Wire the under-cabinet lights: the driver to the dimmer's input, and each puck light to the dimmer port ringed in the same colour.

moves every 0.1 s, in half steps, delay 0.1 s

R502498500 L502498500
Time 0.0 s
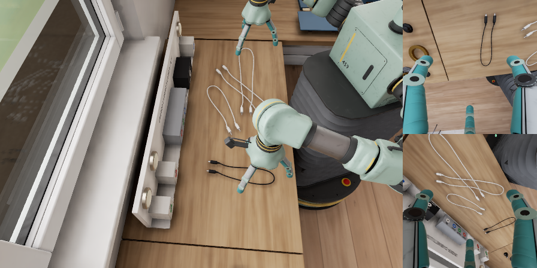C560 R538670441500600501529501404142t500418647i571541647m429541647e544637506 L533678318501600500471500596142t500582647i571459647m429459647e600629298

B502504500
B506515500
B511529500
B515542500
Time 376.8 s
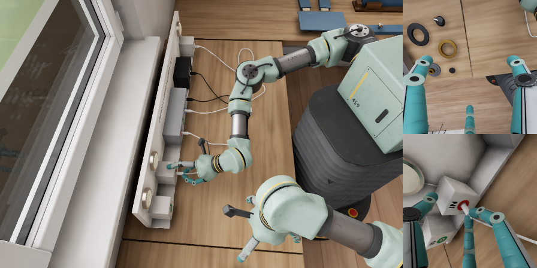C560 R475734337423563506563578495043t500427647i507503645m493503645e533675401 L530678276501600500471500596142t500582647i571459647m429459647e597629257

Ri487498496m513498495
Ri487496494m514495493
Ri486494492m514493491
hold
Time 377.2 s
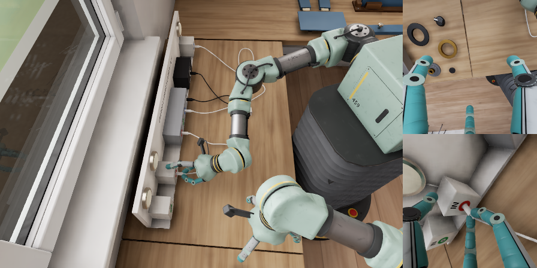C560 R474733337422563506563578495045t500427647i508506647m493506646e533675401 L531678276501600500471500596142t500582647i571459647m429459647e597629257

hold
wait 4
Ri506504500m493504500
Ri507504500
Ri507504499m493504499
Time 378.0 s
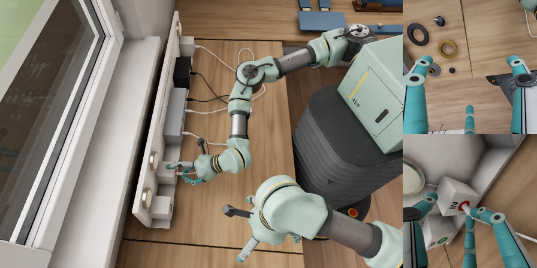C560 R474734337422563506563578495045t500427647i508505646m493505645e533675401 L530678276501600500471500596142t500582647i571459647m429459647e597629257

Ri508502499m492503499
Ri504501500m492503499
Ri500500501m496501501
Ri498500502m501500502
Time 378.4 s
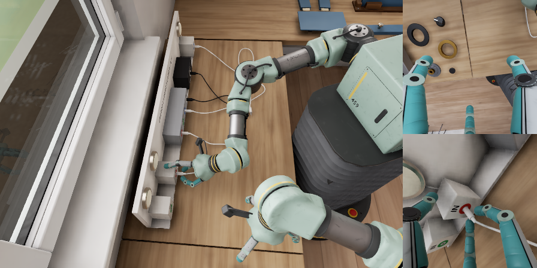C560 R473734338422563506562578495058t500427647i517509645m483510644e533675401 L530678276501600500471500596142t500582647i571459647m429459647e597629256

Rm504499502
hold
Rm502499500
Rm501499500
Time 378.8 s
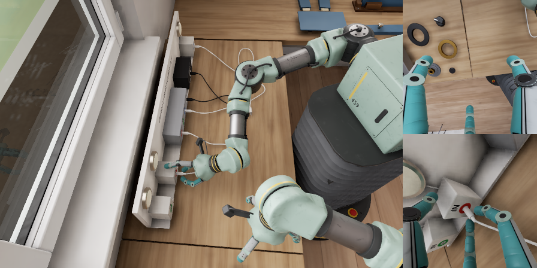C560 R473734338422562506562578495056t500427647i515509647m484510646e533675401 L530678276501600500471500596142t500582647i571459647m429459647e597629256

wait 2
R504488502
R506478502
R510462502
R514454502e496470502
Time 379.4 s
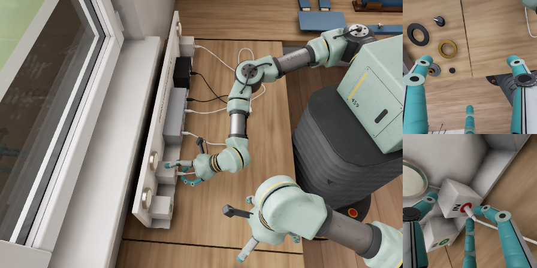C560 R473732338422562506562578495056t500427647i515509647m485509646e533675401 L530678276501600500471500596142t500582647i571459647m429459647e597629256

R518458502498496500500
R522470506498490500500
R532480516498480500500
R540482526498470500500
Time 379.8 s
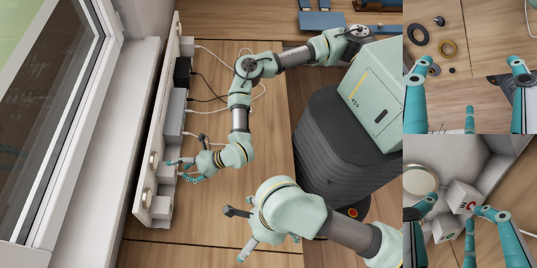C560 R476726338422562503562578497056t500427647i515509647m485509646e532670403 L530678276501600500471500596142t500582647i571459647m429459647e597629256

R548486536496460500500
R552488546496454500500
R552492556496450500500
R552496562496448500500
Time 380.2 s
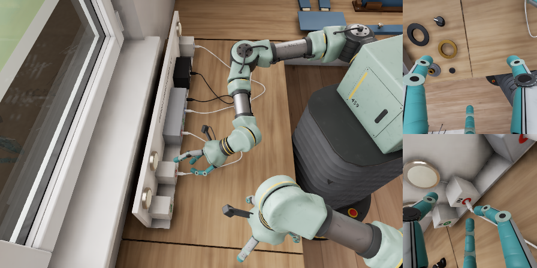C560 R483725343423562486562578509055t500427647i515509647m485509646e530668417 L530678276501600500471500596142t500582647i571459647m429459647e597629257

R548500566496448502500
R544502568494448502500
R540502572494448502500
R536500572494448502500
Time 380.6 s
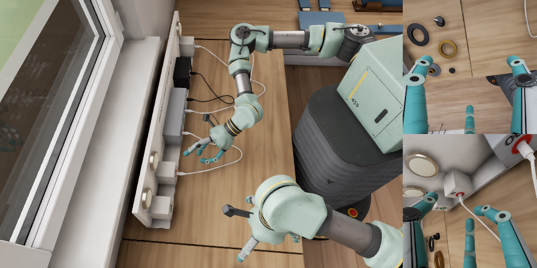C560 R491725354431561461555579525055t500427647i515509647m485509646e531668445 L530678276501600500471500596142t500582647i571459647m429459647e597629257

R534498572494446504500
R532494570492446504500
R530490568494448504500
R530486566494448504500
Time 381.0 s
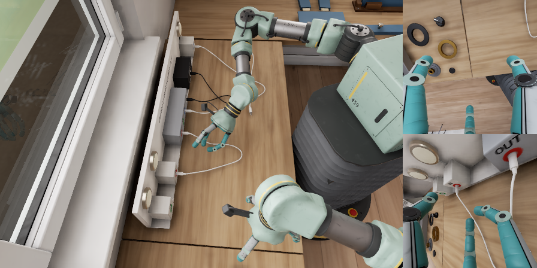C560 R496725364442558443546581536055t500427647i515509647m485509646e537667461 L530678277501600500471500596142t500582647i571459647m429459647e597629257

R532484566496448506500
R536486568496448506500
R540486572498448506500
R542488572500450506500
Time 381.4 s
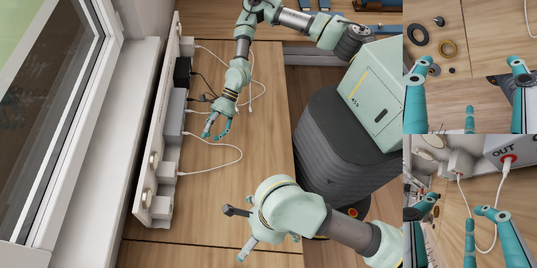C560 R501723374459556428532583546055t500427647i515509647m485509646e545661476 L530678277501600500471500596142t500582647i571459647m429459647e597629257

R538490566502456506500
R532494556504462504500e514434504
R530498550504468502500e512460506
R532504552508466500500e518482516
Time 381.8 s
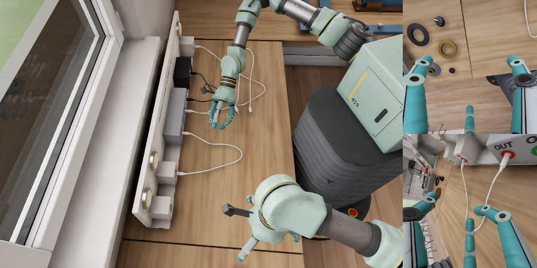C560 R507722385477555420516583553055t500427647i515509647m485509646e550647481 L530678277501600500471500596142t500582647i571459647m429459647e597629257

R538508564512462502500
R544514574518458502500
R545518580522458502500
R545526582524458502500
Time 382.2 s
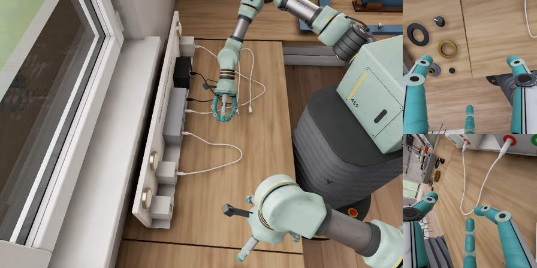C560 R513724394491559420505580559055t500427647i515509647m485509646e554647485 L530678277501600500471500596142t500582647i571459647m429459647e597630257

R543536580526458502500
R541542578526458502500
R542546572528460502500e506518510
R540548568526462502500e504524510
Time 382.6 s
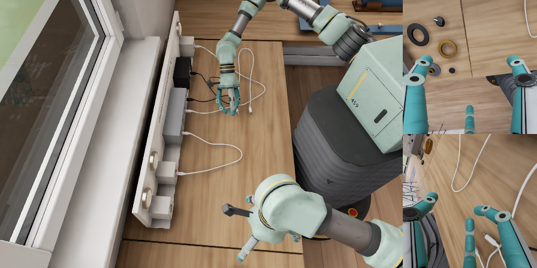C560 R520730407507570429489572569055t500427647i515509647m485509646e557648489 L530678277501600500471500596142t500582647i571459647m429459647e597629257

R540550564526464502500e502528508
R534546556522468502500
R528536542518476502500e498522502
R518522524
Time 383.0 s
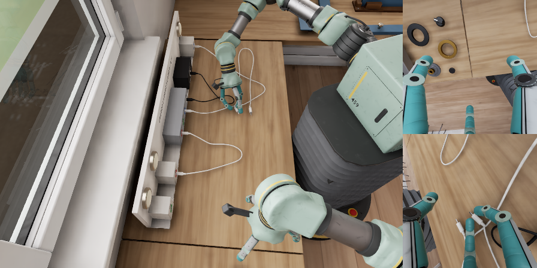C560 R527739418520579442474561574055t500427647i515509647m485509646e559653491 L530678277501600500471501596142t500582647i571459647m429459647e597629257

R510508512506492500500
hold
hold
hold
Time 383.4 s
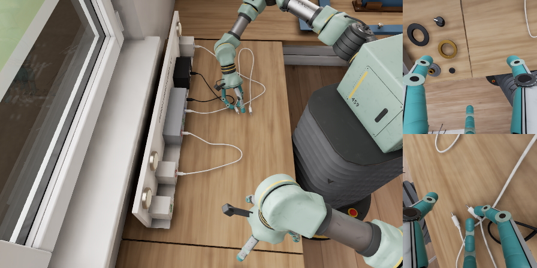C560 R527740420522580445471559575055t500427647i515509647m485509646e559654492 L530678277501600500471501596142t500582647i571459647m429459647e597629257

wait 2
R502498498
R504498496
hold
R504496496
hold
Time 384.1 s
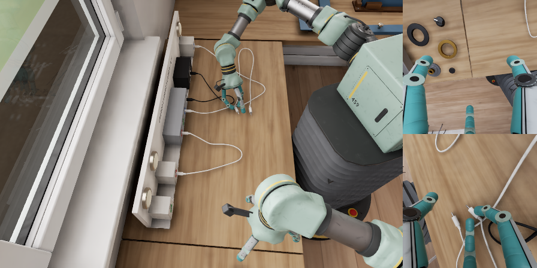C560 R528740420522580445471559575055t500427647i515509647m485509646e559654492 L530678277501600500471501596142t500582647i571459647m429459647e597629257

R502496498
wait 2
Rt500497501
hold
Rt500496500
Rt500493499
hold
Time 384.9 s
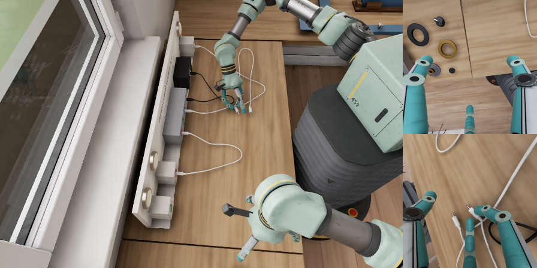C560 R528740420522580445471559575058t500423647i515509647m485509646e558654491 L530678277501600500471501596142t500582647i571459647m429459647e597629257

hold
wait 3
R502500500
R502504500500502502500e500512500
R504508500
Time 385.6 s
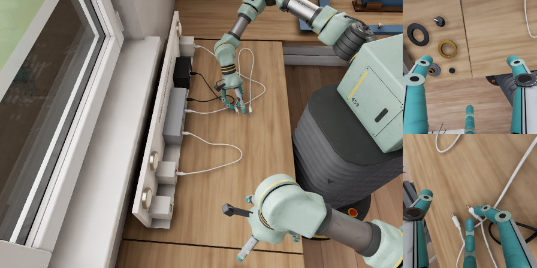C560 R528740420522580445471559575062t500417646i515509647m485509646e558654491 L530678277501600500471501596142t500582647i571459647m429459647e597629257

R504510500500504500500e502520504
R504508500500504500500
R502508500
R502506500
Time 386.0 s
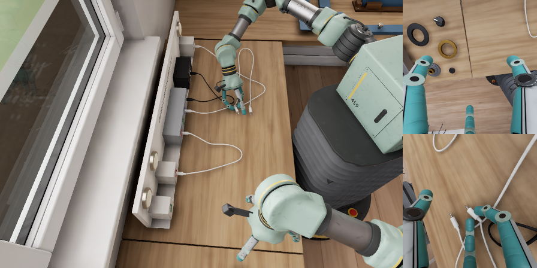C560 R528742420521580444472559575062t500417646i515509647m485509646e559656492 L530678277501600500471501596142t500582647i571459647m429459647e597629257

hold
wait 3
Rm500500501
Ri500501500
Rm500501501
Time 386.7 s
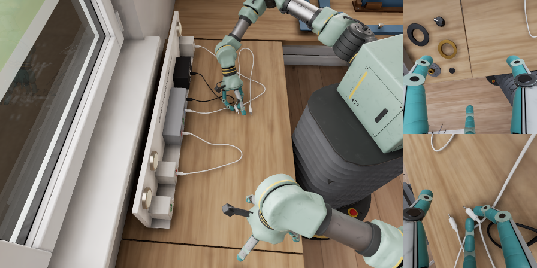C560 R528743420520580444473559576061t500417646i515508646m486508647e559657493 L530678277501600500471500596142t500582647i571459647m429459647e597629257

Ri501502501
Ri491496499m510496498
Ri492497501
Ri493496500
Ri490496498m506498498
